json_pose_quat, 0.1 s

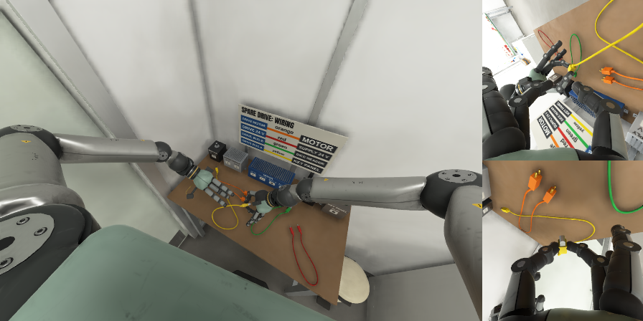R 442 114 126, 1 62 -79, -73 -54 -43, 7, tips 0 -13 144, 23 81 144, 0 12 146, -23 81 144. L 418 211 200, -1 -82 -58, 50 49 -71, 30, tips 0 25 145, 23 -102 129, 0 -23 147, -23 -101 131. Base. Camera 128 29 814, 61 23 -76, 35 -94 0
{"right": {"position": [0.442, 0.114, 0.126], "rotation": [0.303, -0.867, 0.375, 0.124], "gripper": 0.007, "thumb": [0.000, -0.013, 0.144], "index": [0.023, 0.081, 0.144], "middle": [0.000, 0.012, 0.146], "ring": [-0.023, 0.081, 0.144]}, "left": {"position": [0.418, 0.211, 0.200], "rotation": [0.116, 0.235, 0.857, -0.445], "gripper": 0.030, "thumb": [0.000, 0.025, 0.145], "index": [0.023, -0.102, 0.129], "middle": [0.000, -0.023, 0.147], "ring": [-0.023, -0.101, 0.131]}, "base": [0.000, 0.000, 0.000]}

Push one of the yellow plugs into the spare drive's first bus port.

{"right": {"position": [0.431, 0.115, 0.143], "rotation": [0.389, -0.870, 0.293, 0.081], "gripper": 0.000, "thumb": [0.000, 0.011, 0.131], "middle": [0.000, -0.025, 0.121]}, "left": {"index": [0.023, -0.103, 0.129], "ring": [-0.023, -0.103, 0.128]}}
